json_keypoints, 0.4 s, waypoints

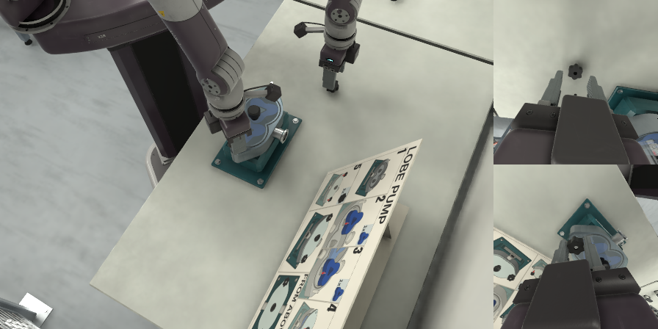R 371 78 137, 0 0 -100, -100 -3 0, 32. L 253 375 57, 0 0 -100, 64 -77 1, 49. Base. Camera 852 -23 943, -46 11 -88, 38 92 -8
{"right": {"points": [370.9, 77.2, 257.3, 397.3, 78.6, 137.4, 345.1, 76.9, 137.2]}, "left": {"points": [252.7, 375.8, 176.8, 275.2, 348.7, 57.0, 231.1, 402.1, 56.7]}, "base": [0.0, 0.0, 0.000]}

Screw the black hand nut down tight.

{"right": {"points": [371.6, 77.5, 257.0, 406.3, 78.9, 137.0, 336.1, 76.2, 137.1]}, "left": {"points": [252.5, 376.4, 176.8, 275.0, 349.3, 57.0, 231.0, 402.7, 56.6]}, "base": [0.1, 0.1, -0.001]}
